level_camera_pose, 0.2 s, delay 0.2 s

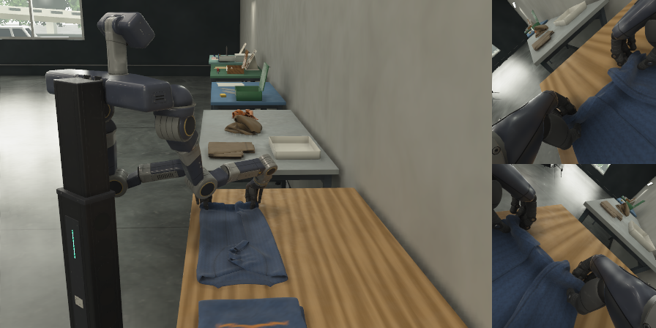R 28 758 1981, -5 100 -4, -28 2 96, 15, tips 16 38 120, 21 66 124, 4 69 124, -13 69 122, -28 71 109. L -155 757 1966, 6 100 -3, -13 -2 -99, 13, tips 17 -39 121, 21 -65 124, 4 -68 124, -12 -68 121, -27 -70 109. Base. Camera 1572, 0 28 96, 100 -1 0
R507690745495600496472502596015t500500500i500500500m500500500r500500500l500500500 L461689741506600497487498401013t500500500i500500500m500500500r500500500l500500500 B500500500

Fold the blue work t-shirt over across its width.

R507690744495600496472502596034t499483505i501504502m500501502l500501500 L461690740506600496487497401029t499514504i500497501m500499501r500498500l500499500
